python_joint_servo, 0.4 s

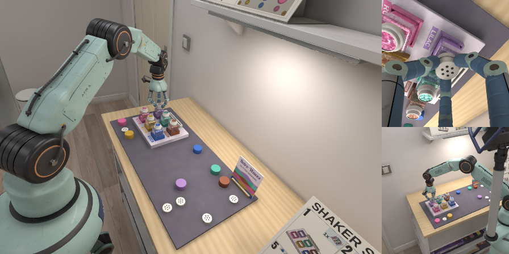R joints -37 48 68 -5 59 40, 506 376 111, 2 -1 -100, 100 -2 2, 27, tips 0 -17 145, 19 11 146, -22 13 146. Torso joints 315. Base. Camera 89 -485 685, 49 64 -60, 84 -54 10
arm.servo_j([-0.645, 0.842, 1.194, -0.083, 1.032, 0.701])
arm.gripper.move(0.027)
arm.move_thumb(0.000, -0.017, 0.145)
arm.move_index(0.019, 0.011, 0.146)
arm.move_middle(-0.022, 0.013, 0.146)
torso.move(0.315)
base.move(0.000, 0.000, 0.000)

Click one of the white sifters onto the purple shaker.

arm.servo_j([-0.631, 0.796, 1.311, -0.048, 0.878, 0.674])
arm.gripper.move(0.013)
arm.move_thumb(-0.001, -0.006, 0.139)
arm.move_index(-0.003, 0.004, 0.135)
arm.move_middle(0.001, 0.003, 0.135)
